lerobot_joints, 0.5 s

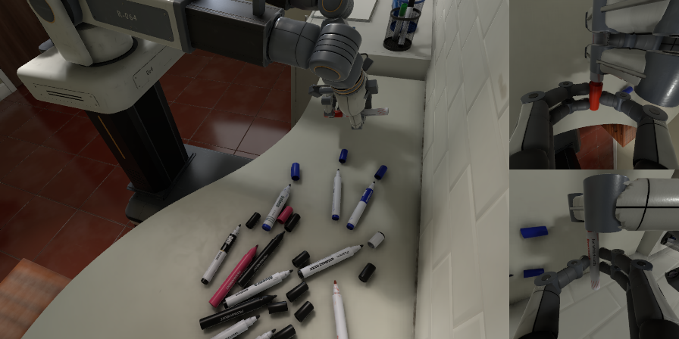R joints 6 84 127 35 -75 -106, 648 -93 98, 22 53 -82, -14 85 51, 9, tips 0 -13 144, 12 13 146, -12 13 146. L joints -15 81 99 31 -65 91, 586 -92 66, 16 -53 -83, -12 -85 51, 9, tips 0 14 129, 12 -12 130, -12 -11 130. Torso joints 593. Camera 657 -664 536, -31 58 -75, 93 36 -10
{"right_j1.pos": 5.5, "right_j2.pos": 84.3, "right_j3.pos": 127.1, "right_j4.pos": 34.6, "right_j5.pos": -75.3, "right_j6.pos": -106.4, "right_grip.pos": 7, "right_thumb_x.pos": 0.0, "right_thumb_y.pos": -13.3, "right_thumb_z.pos": 144.4, "right_index_x.pos": 11.5, "right_index_y.pos": 12.9, "right_index_z.pos": 145.9, "right_middle_x.pos": -11.5, "right_middle_y.pos": 12.8, "right_middle_z.pos": 146.0, "left_j1.pos": -15.1, "left_j2.pos": 80.9, "left_j3.pos": 99.3, "left_j4.pos": 30.9, "left_j5.pos": -64.9, "left_j6.pos": 91.3, "left_grip.pos": 7, "left_thumb_x.pos": 0.0, "left_thumb_y.pos": 14.0, "left_thumb_z.pos": 128.6, "left_index_x.pos": 11.5, "left_index_y.pos": -11.9, "left_index_z.pos": 130.0, "left_middle_x.pos": -11.5, "left_middle_y.pos": -11.3, "left_middle_z.pos": 129.6, "t1.pos": 593.1}

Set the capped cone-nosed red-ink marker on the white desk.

{"right_j1.pos": 5.5, "right_j2.pos": 84.3, "right_j3.pos": 127.1, "right_j4.pos": 34.6, "right_j5.pos": -75.3, "right_j6.pos": -106.4, "right_grip.pos": 0, "right_thumb_x.pos": 0.0, "right_thumb_y.pos": 17.7, "right_thumb_z.pos": 126.4, "right_index_x.pos": 11.5, "right_index_y.pos": -14.1, "right_index_z.pos": 131.0, "right_middle_x.pos": -11.5, "right_middle_y.pos": -14.6, "right_middle_z.pos": 131.5, "left_j1.pos": -14.6, "left_j2.pos": 81.6, "left_j3.pos": 113.5, "left_j4.pos": 30.9, "left_j5.pos": -65.8, "left_j6.pos": 91.2, "left_grip.pos": 0, "left_thumb_x.pos": 0.0, "left_thumb_y.pos": -5.0, "left_thumb_z.pos": 116.3, "left_index_x.pos": 11.5, "left_index_y.pos": 5.9, "left_index_z.pos": 119.0, "left_middle_x.pos": -11.5, "left_middle_y.pos": 4.7, "left_middle_z.pos": 119.7, "t1.pos": 593.1}
